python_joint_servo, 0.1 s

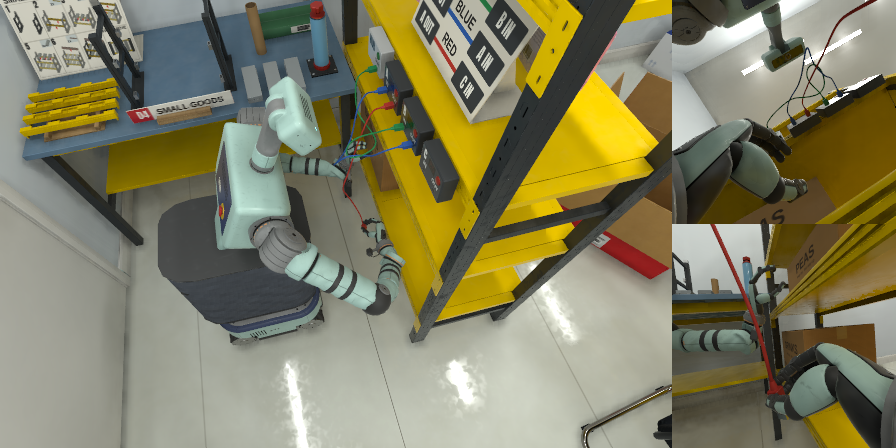R joints 71 45 -89 79 -5 49 81, 454 -8 540, -55 69 -48, 59 72 36, 9, tips 13 27 104, 18 50 105, 2 47 106. L joints 19 21 -13 98 -13 81 -26, 510 178 754, 82 -33 46, 48 -2 -88, 34, tips 13 -16 104, 18 -62 105, 4 -62 105. Torso joints 51. Base. Camera 229 -717 1829, 8 50 -86, 97 -23 -5
right.servo_j([1.237, 0.793, -1.555, 1.380, -0.082, 0.851, 1.414])
right.gripper.move(0.009)
right.move_thumb(0.013, 0.027, 0.104)
right.move_index(0.018, 0.050, 0.105)
right.move_middle(0.002, 0.047, 0.106)
left.servo_j([0.332, 0.366, -0.222, 1.702, -0.220, 1.410, -0.458])
left.gripper.move(0.034)
left.move_thumb(0.013, -0.016, 0.104)
left.move_index(0.018, -0.062, 0.105)
left.move_middle(0.004, -0.062, 0.105)
torso.move(0.051)
base.move(0.000, 0.000, 0.000)

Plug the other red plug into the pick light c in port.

right.servo_j([1.155, 0.855, -1.467, 1.443, -0.080, 0.867, 1.273])
right.gripper.move(0.000)
right.move_thumb(0.013, 0.043, 0.098)
right.move_index(0.017, 0.040, 0.101)
right.move_middle(0.003, 0.039, 0.102)
left.move_thumb(0.012, -0.016, 0.104)
